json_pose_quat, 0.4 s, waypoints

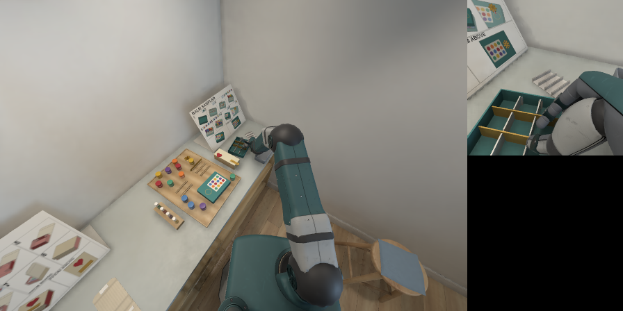R 730 226 42, 21 55 -81, 92 -40 -4, 4, tips 15 33 125, 16 61 125, 7 43 74. Base. Head 9 51. Camera 16 185 815, 62 10 -78, 16 -99 0
{"arm": {"position": [0.730, 0.226, 0.042], "rotation": [0.185, -0.798, -0.516, -0.251], "gripper": 0.004, "thumb": [0.015, 0.033, 0.125], "index": [0.016, 0.061, 0.125], "middle": [0.007, 0.043, 0.074]}, "base": [0.000, 0.000, 0.000], "head": [0.159, 0.890]}

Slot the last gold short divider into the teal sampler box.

{"arm": {"position": [0.711, 0.257, 0.086], "rotation": [0.150, -0.762, -0.591, -0.218], "gripper": 0.000, "thumb": [0.015, 0.042, 0.122], "index": [0.016, 0.054, 0.123], "middle": [0.006, 0.043, 0.070]}}
